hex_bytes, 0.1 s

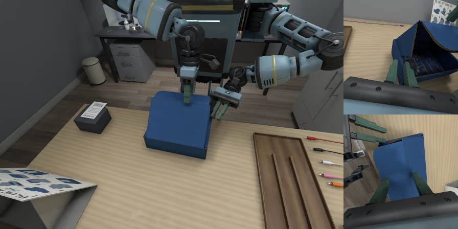R 39 398 505, -6 98 -21, -26 -22 -94, 59. L 151 495 487, -56 40 -73, -80 0 61, 16. Base. Camera 602, -5 70 72, 100 7 0

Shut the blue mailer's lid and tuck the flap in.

80080080080080080075D800800800800800800D9D800800800
